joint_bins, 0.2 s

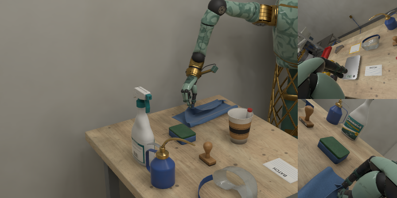R joints 120 43 -29 100 -52 38 44, 367 -423 961, 17 21 -96, 85 -52 4, 0, tips 13 34 103, 14 47 104, 6 38 53. L joints 141 5 84 83 104 87 -103, 378 -38 1297, 0 0 -100, -100 0 0, 81, tips 13 10 103, 18 -89 104, 3 -89 105. Torso joints 825. Camera 1943 -128 1739, -87 -26 -42, -27 96 -3

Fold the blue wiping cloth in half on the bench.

108 154 142 99 102 131 151 0 129 132 127 128 125 127 128 128 128 128 129 128 129 128 128 128 255 128 128 128 128 128 128 128 128 128 128
